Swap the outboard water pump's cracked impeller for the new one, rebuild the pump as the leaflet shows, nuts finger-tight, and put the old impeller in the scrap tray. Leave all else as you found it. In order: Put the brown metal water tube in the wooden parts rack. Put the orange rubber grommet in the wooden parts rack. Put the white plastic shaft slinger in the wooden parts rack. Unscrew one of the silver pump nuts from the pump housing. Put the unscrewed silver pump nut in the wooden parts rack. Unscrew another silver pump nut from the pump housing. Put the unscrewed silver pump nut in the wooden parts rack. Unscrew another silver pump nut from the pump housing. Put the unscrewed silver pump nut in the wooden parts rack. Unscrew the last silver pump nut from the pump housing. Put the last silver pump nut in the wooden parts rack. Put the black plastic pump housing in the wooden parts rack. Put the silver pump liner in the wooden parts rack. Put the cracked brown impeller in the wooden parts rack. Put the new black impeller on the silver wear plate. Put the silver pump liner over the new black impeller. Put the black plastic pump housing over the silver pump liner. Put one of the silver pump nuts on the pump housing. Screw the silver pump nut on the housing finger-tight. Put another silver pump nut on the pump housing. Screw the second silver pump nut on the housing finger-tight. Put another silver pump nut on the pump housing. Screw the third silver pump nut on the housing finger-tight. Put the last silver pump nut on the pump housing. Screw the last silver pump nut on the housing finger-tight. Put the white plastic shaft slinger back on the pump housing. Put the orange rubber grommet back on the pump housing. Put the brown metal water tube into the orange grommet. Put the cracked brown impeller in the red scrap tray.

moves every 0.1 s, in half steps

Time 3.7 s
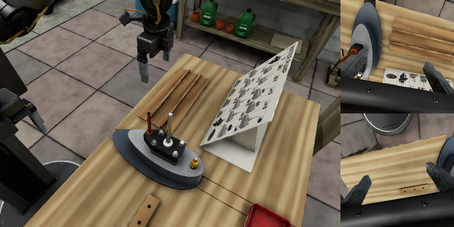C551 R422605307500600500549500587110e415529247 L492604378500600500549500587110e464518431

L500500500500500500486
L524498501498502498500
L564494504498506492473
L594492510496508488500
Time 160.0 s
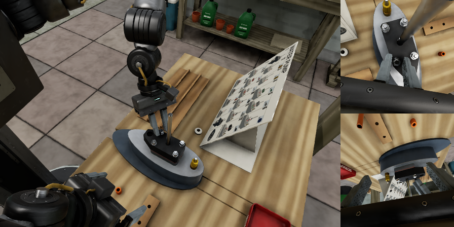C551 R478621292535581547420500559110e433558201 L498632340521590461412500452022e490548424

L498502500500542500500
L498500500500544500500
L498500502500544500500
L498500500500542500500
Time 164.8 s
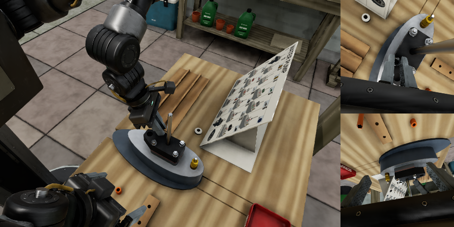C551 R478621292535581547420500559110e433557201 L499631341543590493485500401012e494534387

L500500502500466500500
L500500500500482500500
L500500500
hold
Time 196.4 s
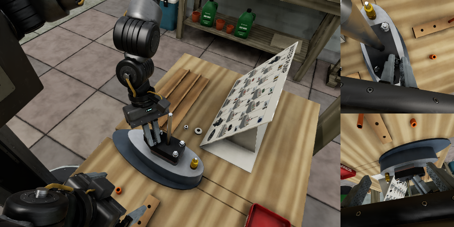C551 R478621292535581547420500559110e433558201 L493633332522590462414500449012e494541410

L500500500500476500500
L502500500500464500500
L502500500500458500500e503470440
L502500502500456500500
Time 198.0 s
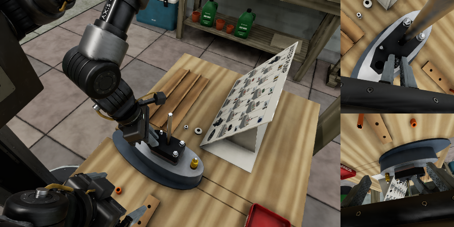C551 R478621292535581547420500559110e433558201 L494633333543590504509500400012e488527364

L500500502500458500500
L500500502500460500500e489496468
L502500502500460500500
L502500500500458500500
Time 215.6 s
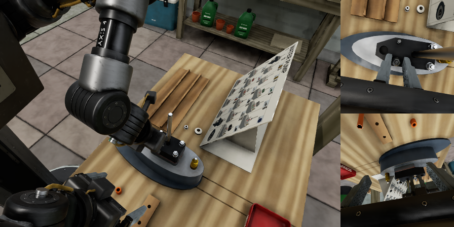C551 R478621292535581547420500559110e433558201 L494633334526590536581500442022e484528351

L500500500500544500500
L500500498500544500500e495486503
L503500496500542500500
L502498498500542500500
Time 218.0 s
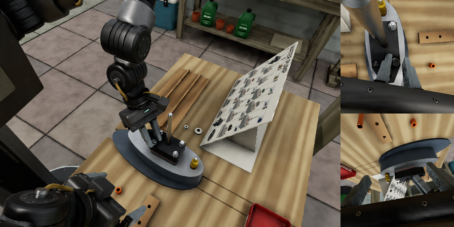C551 R478621292535581547420500559110e433558201 L493633332529590468425500434022e494538403

L500500498498540500500
L498500500498526500500
hold
L500500500500502500500
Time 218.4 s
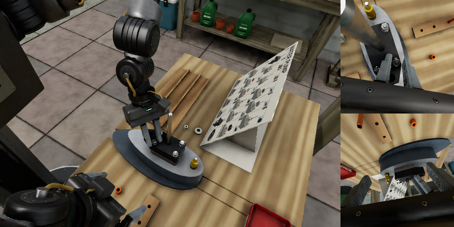C551 R478621292535581547420500559110e433558201 L493633332522590462414500449022e493541411

hold
hold
L500500500500500500478
hold
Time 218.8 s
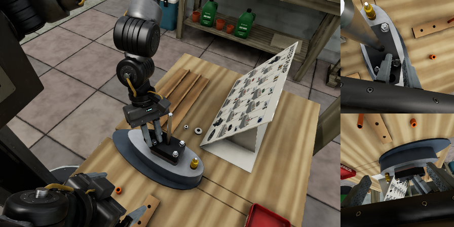C551 R478621292535581547420500559110e433558201 L494633332522590462414500450020e493542411

hold
hold
hold
hold
L500500500500490500500
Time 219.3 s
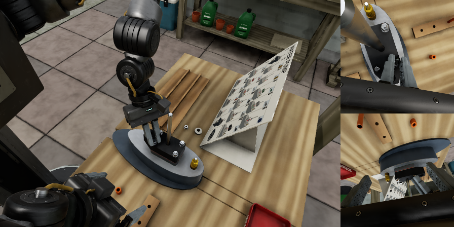C551 R478621292535581547420500559110e433558201 L494633332522590462414500449012e493542411

L502500500500474500500
L502500500500462500500
L502500502500458500500e503470440
L502500502500458500500
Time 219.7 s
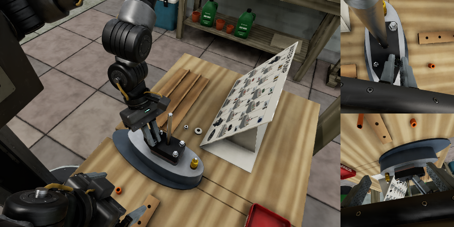C551 R478621292535581547420500559110e433558201 L494633332531590469430500429012e494538402

L502500502502458500500
L502500502502458500500
L502500502500458500500
L502500502500458500500
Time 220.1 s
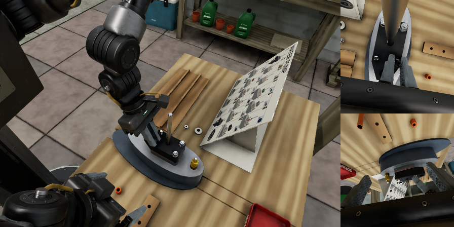C551 R478621292535581547420500559110e433558201 L494633332539590480454500411012e494532388

L502500502500458500500
L502500502500458500500
L502500502500458500500e484480431
L499500504500458498500
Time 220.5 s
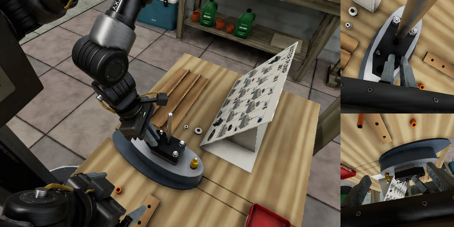C551 R478621292535581547420500559110e433558201 L494633332543590492482500402012e491529375

L499500504500458498500
L500500502502458500500
L500500502502458502500
L500500502500458500500
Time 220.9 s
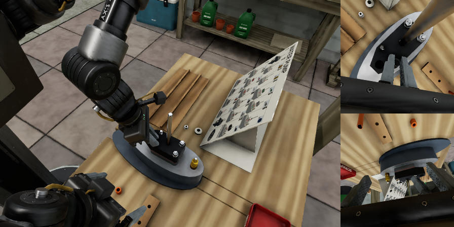C551 R478621292535581547420500559110e433558201 L494633333543590505512500401012e488527364

L500500502500458500500
L500500502500458500500
L500500502500458500500
L500500502500458498500
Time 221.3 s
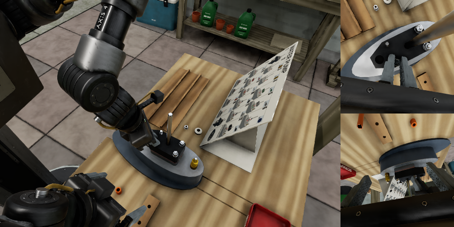C551 R478621292535581547420500559110e433558201 L494633333540590518541500409012e487527359

L500500502500458498500e492500474
L498500502500458500500
L498500500500458500500
L498500500500458500500
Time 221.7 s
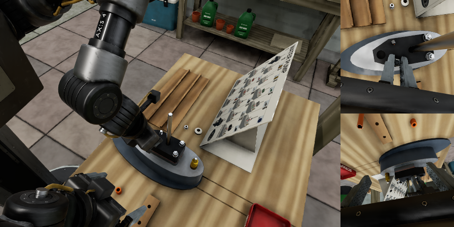C551 R478621292535581547420500559110e433558201 L494633334533590529566501425012e486528354

L498500500500458500500e496504487
L498500500498458500500e489492482
L498500500498458500500
L498500500500468500500
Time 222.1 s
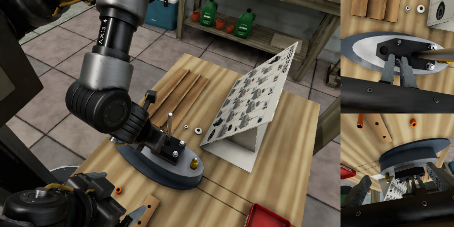C551 R478621292535581547420500559110e433557201 L494633334523590538585500447012e484527351

L498500498500484500500
hold
L500500498
hold
L500500498498500500514
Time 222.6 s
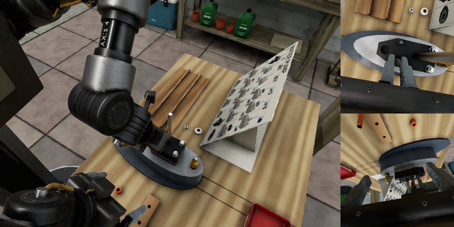C551 R478621292535581547420500559110e433558201 L494632334521590539587501451012e484528351

L500500498498500500510
hold
hold
L500500500500504500500
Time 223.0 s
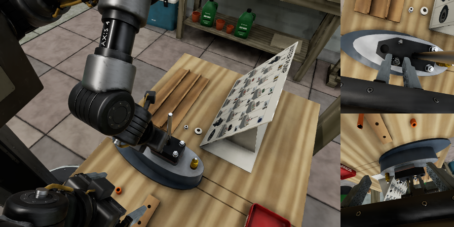C551 R478621292535581547420500559110e433558201 L494633333521590538587500451022e485528351

L500500500500518500500e492490497
L500500500500532500500
L500498500500540500500
L500500500500542500500
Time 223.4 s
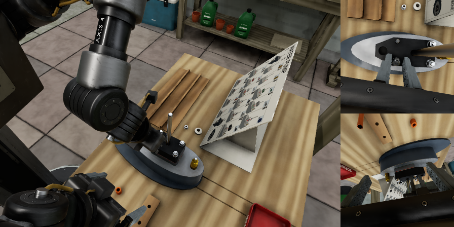C551 R478621292535581547420500559110e433558201 L494633333528590534577500436022e483526351

L502500498500544500500
L502500498500542500500
L502498500500542500500
L500500500500542500500
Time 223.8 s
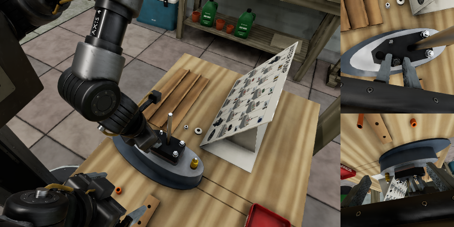C551 R478621292535581547420500559110e433558201 L494633333537590524554500416022e484525354

L500500498500542500500
L500500498500542500500e502492516
L502500498500542500500
L502500500500542500500
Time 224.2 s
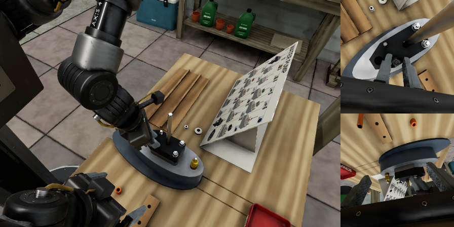C551 R478621292535581547420500559110e433558201 L494633333542590512527501404022e484523358

L500500500498542500500e523516546
L500500500498542500500e526524553
L500500500500542500500
L500498498500542500500
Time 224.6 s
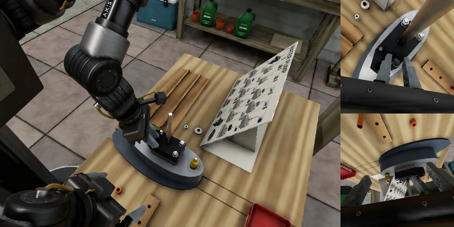C551 R478621292535581547420500559110e433558201 L494633333544590499497500400022e489526367

L499498496500542500500
L498500498500540500500
L498500498500542500500
L500500500498542500500
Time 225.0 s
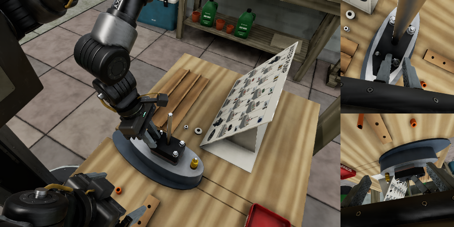C551 R478621292535581547420500559110e433558201 L494632332541590487468501405022e492529378

L500500500498542500500
L500500500500542500500
L498500500500542500500
L498500498500542500500
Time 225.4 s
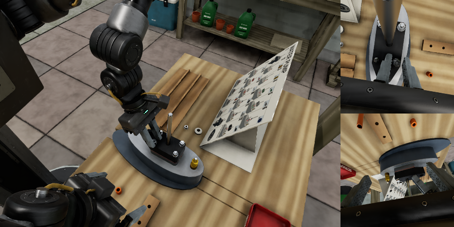C551 R478621292535581547420500559110e433558201 L494632332536590475442500419022e494534393

L498500498500542500500e500524569
L498500498500542500500
L498500500500542500500
L498500500498540500500
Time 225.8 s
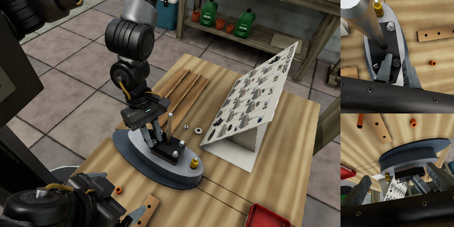C551 R478621292535581547420500559110e433558201 L494633332527590466420501439022e494539406

L498500500498526500500
hold
L500500500500502500500
hold
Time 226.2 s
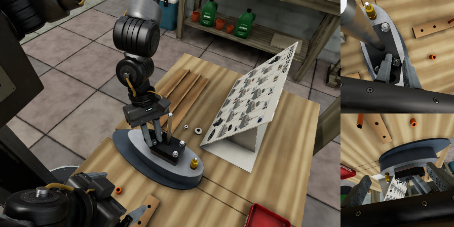C551 R478621292535581547420500559110e433558201 L494633332523590462414500449022e493541411

hold
L500500500500500500478
hold
hold
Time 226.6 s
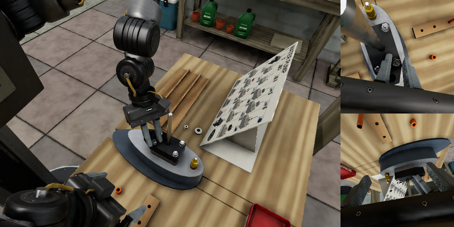C551 R478621292535581547420500559110e433558201 L494633332522590462414500449018e494541411

hold
hold
hold
L500500500500492500500
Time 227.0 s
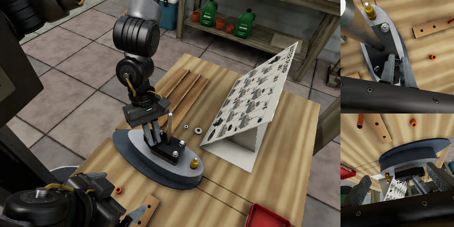C551 R478621292535581547420500559110e433558201 L494633332523590462414500449012e493541411

L502500502500476500500e503480468
L502500502500462500500
L502500502502458500500
L502500502500458500500
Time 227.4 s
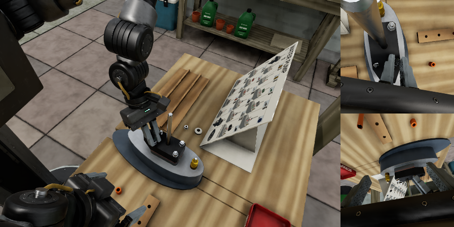C551 R478621291535581547420500559110e433558201 L494632332530590468427500432012e494537402

L502500502500458500500
L502500502500456500500
L502500502500458500500
L502500502500458500500
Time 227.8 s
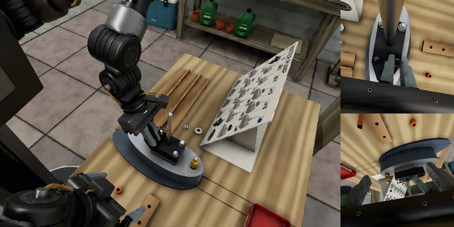C551 R478621292535581547420500559110e433558201 L494632332538590478450500413012e494532388

L502500502500458500500
L502500502500458500500e484476431
L502500502500456500500
L501500504500456500500
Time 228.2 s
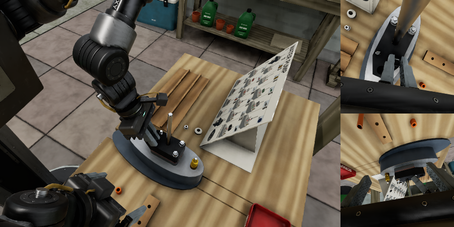C551 R478621292535581547420500559110e433558201 L494632332543590490478500402012e491528374

L501500504500458500500
L501500504500458500500
L500500502500458500500
L500500502500458500500
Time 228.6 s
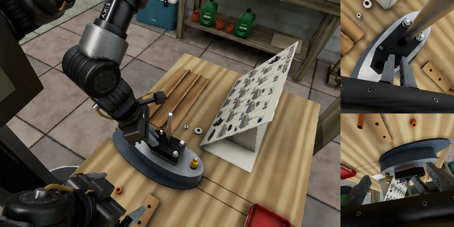C551 R478621291535581547420500559110e433558201 L494632333544590504508500400012e488526364

L502500502500458500500
L502500502500458500500
L500500502500458500500e490498472
L500500502500458500500
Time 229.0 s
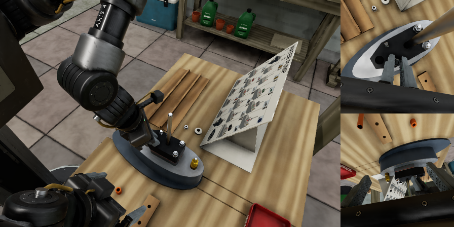C551 R478621292535581547420500559110e433558201 L494632333540590517538500407012e486526358

L500500502500460500500
L500500502500458500500
L500500502500458500500
L500500502500458500500
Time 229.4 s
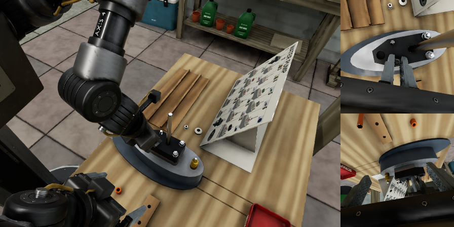C551 R478621292535581547420500559110e433558201 L494632334534590528563500422012e485528355

L500500500500458500500
L498500500500458498500e498506488
L498500500500458498500e491494482
L498500500500468500500e487486482
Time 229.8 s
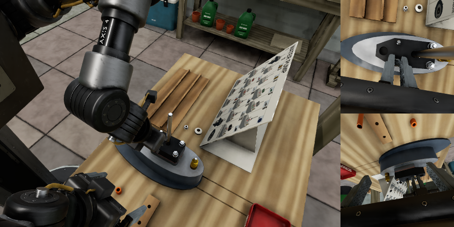C551 R478621292535581547420500559110e433558201 L494632334524590537583500445012e485529352

L500500498498484500500
L500500498
hold
hold
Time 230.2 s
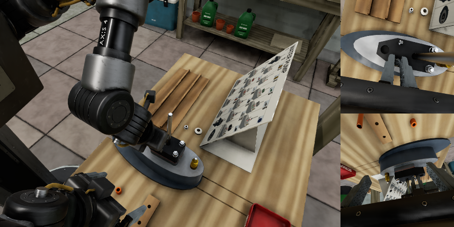C551 R478621292535581547420500559110e433558201 L494632334521590538587500451012e484527351

L500500498500502500514
L500500498500500500510
hold
hold
L500500500500504500500
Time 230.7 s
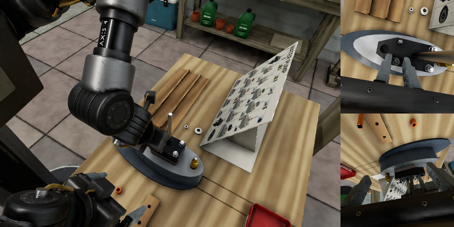C551 R478621292535581547420500559110e433558201 L494632333521590538587500451022e484527351

L500500502500518500500
L500498502500532500500
L500498500500540500500
L500500498500542500500
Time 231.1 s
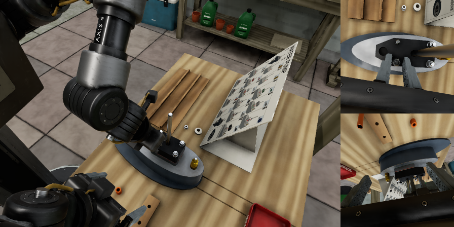C551 R478621292535581547420500559110e433558201 L494632334528590534577500436022e483526351

L500500498500542500500
L500500498500542500500e497488510
L500500500500544500500
L500502500500542500500
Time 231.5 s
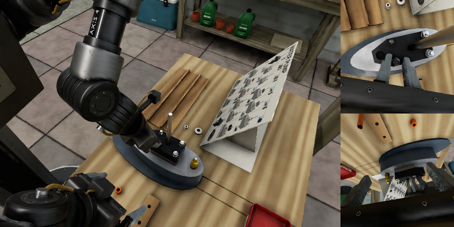C551 R478621292535581547420500559110e433558201 L494632333537590524554500416022e483524353

L500500500498542500500
L502500498498542500500
L502500500500542500500
L500500500500542500500e521514538
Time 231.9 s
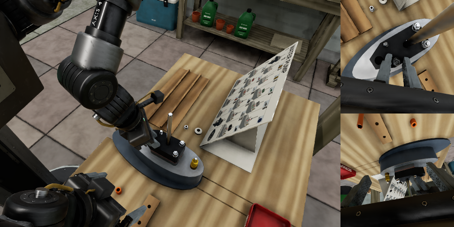C551 R478621292535581547420500559110e433558201 L494633333542590512527500404022e485523358

L500500500500542500500
L500500498500542500500
L500500498500542500500
L499500496500542500500
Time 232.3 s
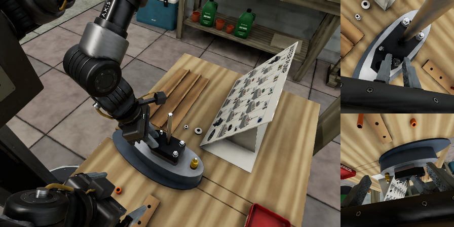C551 R478621292535581547420500559110e433558201 L494633333544590499497500400022e489526367

L500500498500542500500
L500500498498542500500
L500500498498542500500
L498500500500542500500
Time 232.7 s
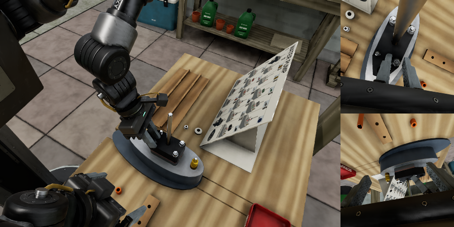C551 R478621292535581547420500559110e433558201 L494633332542590486468500405022e492529378

L498500500500542500500
L498500498500542500500
L500500498500542500500
L500500498500542500500
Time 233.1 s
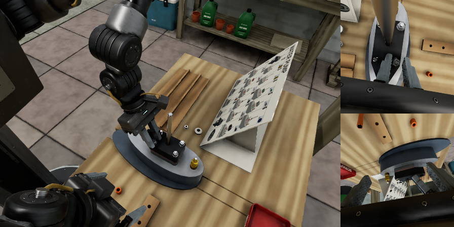C551 R478621292535581547420500559110e433558201 L494633332536590475442500419022e494534392

L500500498500542500500e499524573
L498500498500542500500
L498498500498544500500
L498498500498542500500
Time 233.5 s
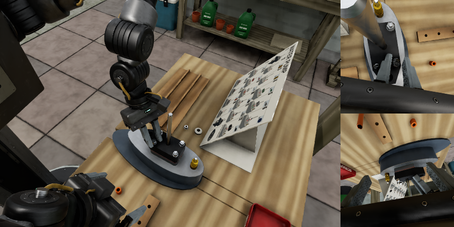C551 R478621292535581548420500559110e433558201 L494633331527590465420500439022e494539406

L500500502500526500500
L500500500500510500500
hold
hold
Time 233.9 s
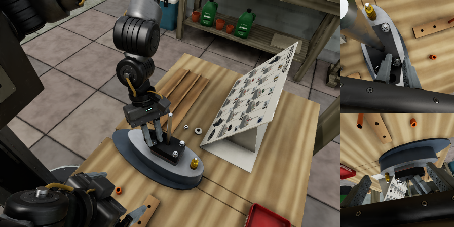C551 R478621292535581547420500559110e433558201 L494633332523590462414500449022e493541410

hold
L500500502500500500478
hold
hold
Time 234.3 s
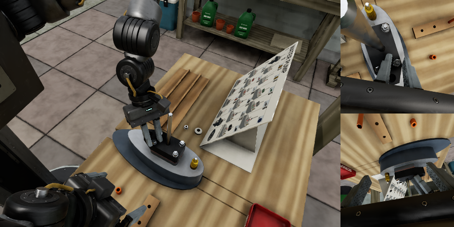C551 R478621292535581547420500559110e433558201 L494633332523590462414500449018e493541411

hold
hold
hold
L502502500500490500500
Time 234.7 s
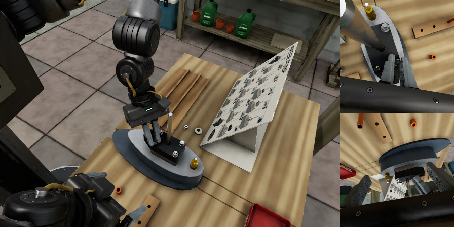C551 R478621292535581547420500559110e433558201 L494632332522590462414500449012e493541411

L502502502500474500500e505482468
L502502502500462500500
L502502502502458500500
L502502502502458502500
